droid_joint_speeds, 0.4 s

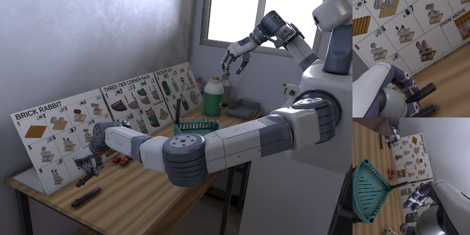R joints 123 47 -79 132 92 -84 38, 402 -111 412, 25 -24 -94, 71 70 1, 30, tips 15 24 124, 24 69 125, 7 69 125, -10 41 66, -21 39 60. L joints 72 50 -81 70 72 -43 26, 703 347 84, 2 -13 -99, -100 1 -2, 10, tips 15 -33 124, 25 -58 125, 5 -58 125, -10 -43 56, -22 -41 51. Torso joints 731. Camera 32 1022 659, 44 -82 -36, -87 -49 6

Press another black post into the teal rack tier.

[0.00, 0.00, 0.00, 0.00, -0.01, 0.00, 0.00, 0.69, 0.000, 0.000, 0.000, 0.000, 0.000, 0.000, 0.000, 0.000, 0.000, 0.000, 0.000, 0.000, 0.000, 0.000, 0.000, -0.10, 0.32, 0.19, 0.51, 0.67, 0.04, -0.03, 1.00, 0.000, 0.000, 0.000, 0.000, 0.000, 0.000, 0.000, 0.000, 0.000, 0.000, 0.000, 0.000, 0.000, 0.000, 0.000, 0.003]
